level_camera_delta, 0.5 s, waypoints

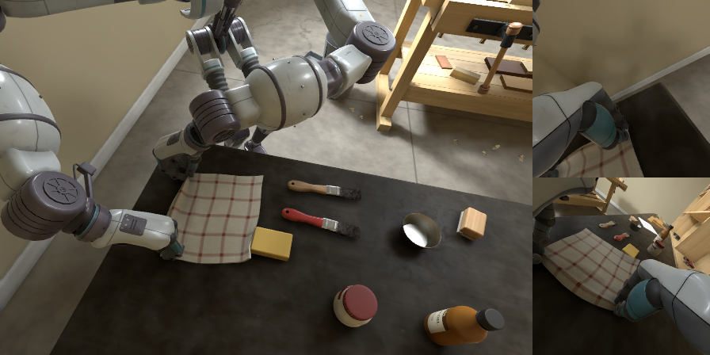R -210 598 214, 0 100 0, 100 0 -4, 0, tips 22 48 154, 30 67 156, 6 64 154. L -203 600 428, 0 100 0, 100 0 -5, 0, tips 21 -43 153, 30 -61 154, 7 -61 153. Camera 621, 3 82 57, 100 -3 0

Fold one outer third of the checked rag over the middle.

R474498501500500500501t505543479i498471486m501489494 L474497501500500501500t505461482i498526487m500510495
